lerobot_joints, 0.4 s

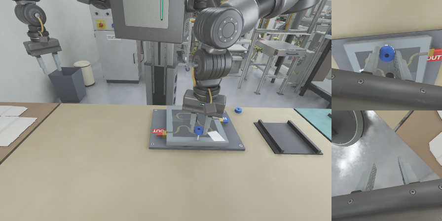R joints 115 51 -125 130 -69 3 -86, 405 -340 994, 0 0 -100, 94 -33 0, 45. L joints 97 41 -115 98 -70 3 145, 524 325 928, 0 0 -100, -4 -100 0, 29. Torso joints 783. Base. Camera 924 325 1265, -79 -22 -57, -28 96 2
{"right_j1.pos": 115.3, "right_j2.pos": 51.0, "right_j3.pos": -124.8, "right_j4.pos": 130.1, "right_j5.pos": -68.9, "right_j6.pos": 2.7, "right_j7.pos": -85.8, "right_grip.pos": 41, "left_j1.pos": 97.3, "left_j2.pos": 40.7, "left_j3.pos": -114.8, "left_j4.pos": 98.4, "left_j5.pos": -69.7, "left_j6.pos": 2.6, "left_j7.pos": 144.5, "left_grip.pos": 26, "t1.pos": 782.5, "forward.pos": 0.0, "left.pos": 0.0, "turn_left.pos": 0.0}

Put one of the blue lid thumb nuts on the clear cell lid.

{"right_j1.pos": 115.3, "right_j2.pos": 51.0, "right_j3.pos": -124.9, "right_j4.pos": 130.1, "right_j5.pos": -68.9, "right_j6.pos": 2.7, "right_j7.pos": -85.8, "right_grip.pos": 41, "left_j1.pos": 96.3, "left_j2.pos": 40.6, "left_j3.pos": -114.9, "left_j4.pos": 97.8, "left_j5.pos": -69.0, "left_j6.pos": 1.9, "left_j7.pos": 144.0, "left_grip.pos": 15, "t1.pos": 782.5, "forward.pos": 0.1, "left.pos": 0.0, "turn_left.pos": 0.0}
